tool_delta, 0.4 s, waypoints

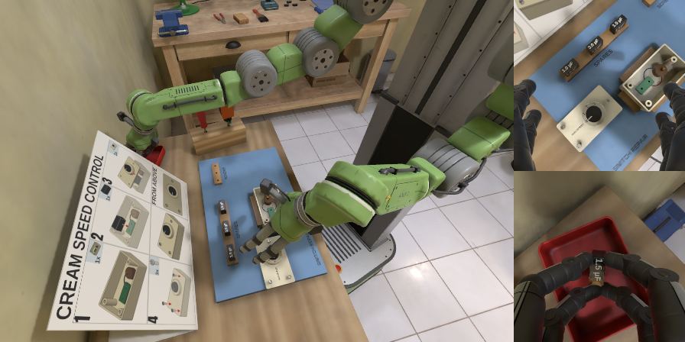R -410 612 610, -44 87 22, 44 0 90, 9, tips 19 -13 146, 18 12 145, -18 7 145, -18 -4 144. L 18 507 265, -42 87 26, 52 0 85, 126, tips 19 74 146, 18 -74 146, -18 -74 146, -18 74 147. Base. Camera 655, -1 77 64, 100 2 0

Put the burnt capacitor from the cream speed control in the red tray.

R496500507500500500491t498526484i502465477m503477487r503516492 L499501500t500498500i500501500m500502500 B500500500
